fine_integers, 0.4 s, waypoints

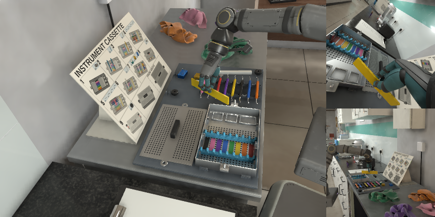R 486 171 110, 0 0 -100, 21 98 0, 0, tips 13 32 104, 18 44 105, 3 44 105. Base. Camera 189 779 642, 48 -57 -67, -82 -56 -11
48604,17126,11041,3262,31209,21,0,1279,3157,10407,1803,4391,10479,259,4358,10521,0,0,0

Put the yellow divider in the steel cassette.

43544,19402,10930,-1557,31393,29,52,1287,4858,9707,1678,3321,10001,398,3634,10210,7,-2,0
